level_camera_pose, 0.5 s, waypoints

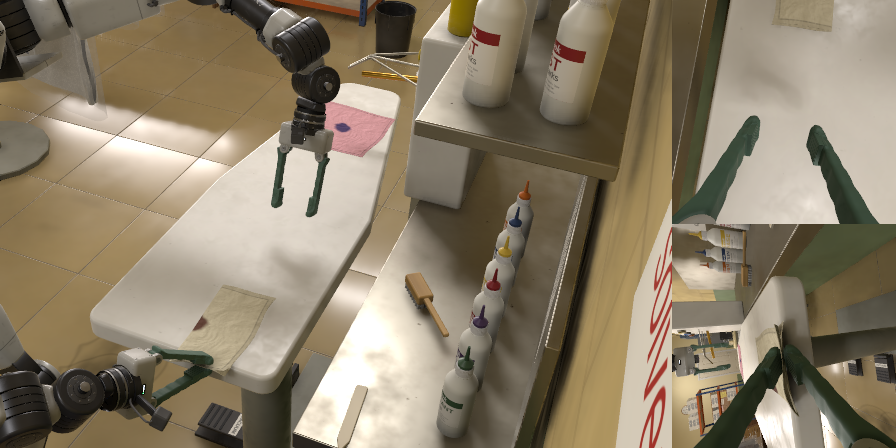R -182 981 884, 64 38 66, -13 91 -40, 2. L -42 906 1252, -14 93 -35, -93 0 37, 60. Camera 991, 3 61 80, 100 -5 0
R455745471564538566487591460002 L489727563486593465407500537060

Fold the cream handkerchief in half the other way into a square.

R454735471562555556480580443000 L490727563
